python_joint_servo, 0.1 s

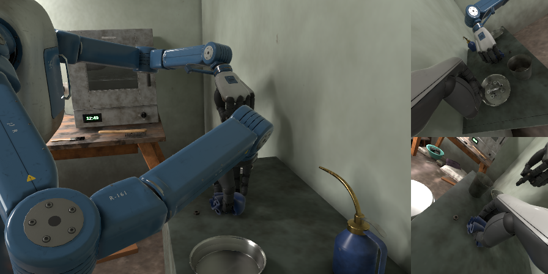R joints 35 51 -40 107 90 -76 -51, 609 -228 20, 0 2 -100, 1 100 2, 20, tips 22 49 174, 30 90 177, 6 91 177, -18 89 173, -39 91 155. L joints 74 40 -76 103 92 -58 -20, 690 27 146, 1 -6 -100, -20 98 -6, 0, tips 30 -62 114, 25 -67 176, 8 -62 105, -14 -57 94, -32 -55 85. Torso joints 446. Camera 406 -1038 471, 18 94 -30, 98 -19 -2
right.servo_j([0.615, 0.883, -0.698, 1.871, 1.565, -1.335, -0.897])
right.gripper.move(0.020)
right.move_thumb(0.022, 0.049, 0.174)
right.move_index(0.030, 0.090, 0.177)
right.move_middle(0.006, 0.091, 0.177)
right.move_ring(-0.018, 0.089, 0.173)
right.move_little(-0.039, 0.091, 0.155)
left.servo_j([1.292, 0.697, -1.326, 1.801, 1.600, -1.004, -0.353])
left.gripper.move(0.000)
left.move_thumb(0.030, -0.062, 0.114)
left.move_index(0.025, -0.067, 0.176)
left.move_middle(0.008, -0.062, 0.105)
left.move_ring(-0.014, -0.057, 0.094)
left.move_little(-0.032, -0.055, 0.085)
torso.move(0.446)

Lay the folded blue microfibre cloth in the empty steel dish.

right.servo_j([0.615, 0.882, -0.701, 1.869, 1.561, -1.336, -0.899])
right.gripper.move(0.024)
right.move_thumb(0.022, 0.045, 0.175)
right.move_middle(0.006, 0.090, 0.177)
right.move_ring(-0.018, 0.086, 0.173)
right.move_little(-0.039, 0.089, 0.155)
left.move_index(0.024, -0.068, 0.177)
left.move_little(-0.031, -0.056, 0.085)
